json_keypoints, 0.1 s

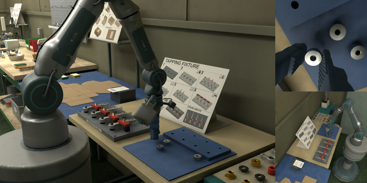R 437 -108 29, 0 0 -100, -73 -68 0, 27. Base. Camera -344 -984 560, 60 75 -28, 78 -63 -3
{"arm": {"points": [436.8, -108.0, 148.9, 453.5, -91.9, 28.9, 419.5, -123.8, 29.0]}, "base": [0.0, 0.0, 0.000]}

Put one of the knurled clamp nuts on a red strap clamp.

{"arm": {"points": [430.9, -81.3, 172.9, 436.8, -73.4, 52.9, 424.1, -88.8, 52.9]}, "base": [-0.2, 0.0, 0.000]}
